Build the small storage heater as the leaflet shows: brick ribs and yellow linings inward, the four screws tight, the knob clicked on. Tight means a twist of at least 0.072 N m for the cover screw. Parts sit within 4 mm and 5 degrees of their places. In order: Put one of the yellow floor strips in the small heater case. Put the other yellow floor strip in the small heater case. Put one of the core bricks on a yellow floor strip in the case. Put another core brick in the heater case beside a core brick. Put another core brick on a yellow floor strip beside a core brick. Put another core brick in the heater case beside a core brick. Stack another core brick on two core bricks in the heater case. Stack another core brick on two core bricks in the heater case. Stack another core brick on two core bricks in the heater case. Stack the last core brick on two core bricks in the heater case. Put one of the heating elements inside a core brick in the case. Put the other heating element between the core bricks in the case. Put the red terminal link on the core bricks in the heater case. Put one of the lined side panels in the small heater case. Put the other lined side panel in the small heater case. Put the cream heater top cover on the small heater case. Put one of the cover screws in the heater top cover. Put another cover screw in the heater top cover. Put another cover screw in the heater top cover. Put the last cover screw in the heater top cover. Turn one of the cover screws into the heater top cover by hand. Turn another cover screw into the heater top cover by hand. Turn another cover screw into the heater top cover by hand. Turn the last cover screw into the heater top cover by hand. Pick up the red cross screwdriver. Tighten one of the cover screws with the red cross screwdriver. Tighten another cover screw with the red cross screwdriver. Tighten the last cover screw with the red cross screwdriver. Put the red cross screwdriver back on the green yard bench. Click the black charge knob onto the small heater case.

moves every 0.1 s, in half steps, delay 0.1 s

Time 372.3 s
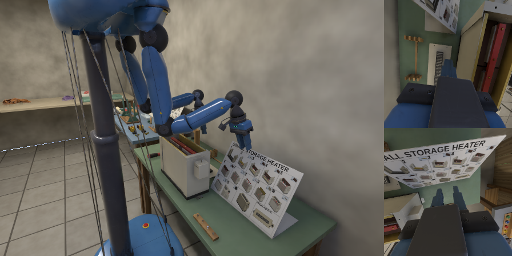C519 R562595459530595499555482419027e471570462 L519605531519593469413501450000e429567553

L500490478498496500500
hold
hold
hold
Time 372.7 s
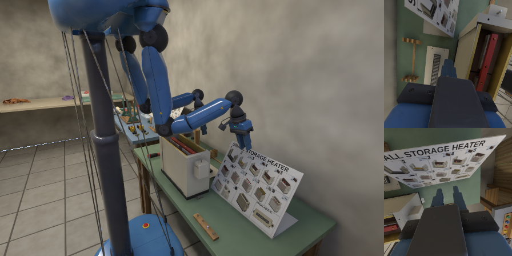C519 R562595459530595499555482419027e471570462 L519604527519593469415500448000e430567552

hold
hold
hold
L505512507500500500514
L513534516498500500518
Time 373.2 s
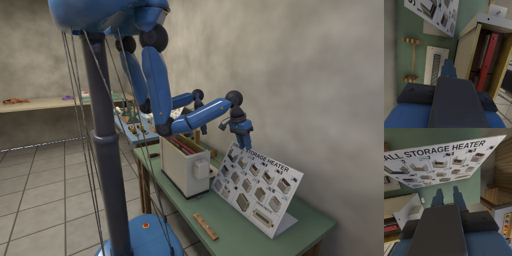C519 R562595459530595499555482419027e471570462 L519604527519593469415500448000e430567552

L522558528
L524578538500500500530
L518588541
L513590544500500500520
